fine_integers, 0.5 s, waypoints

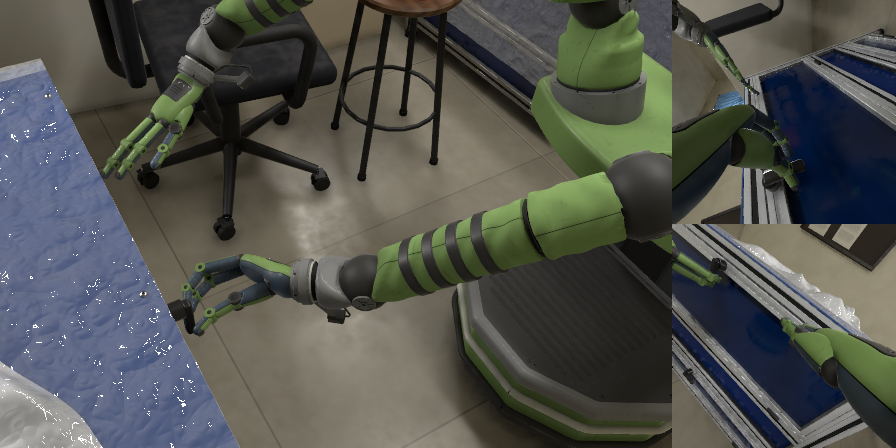R 836 -418 685, 25 9 -96, 90 34 26, 31, tips 62 122 85, 27 162 112, 4 173 119. L 924 -85 703, 96 0 -26, 0 100 0, 28, tips 15 -20 147, 23 -63 144, 6 -64 143. Camera 1079 485 1574, -36 -54 -76, -86 51 5
83567,-41750,68489,16922,24410,3245,3078,6234,12210,8471,2681,16246,11203,440,17328,11907,92361,-8480,70277,-43,18372,-19,2791,1487,-2035,14656,2286,-6285,14355,601,-6366,14315

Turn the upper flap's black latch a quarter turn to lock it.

83661,-41732,68571,17027,24395,3200,3320,6243,12207,8468,2703,16186,11166,119,17826,11408,93395,-8449,69911,78,18322,-19,1640,1486,-2300,14605,2290,-5530,14418,599,-5519,14406
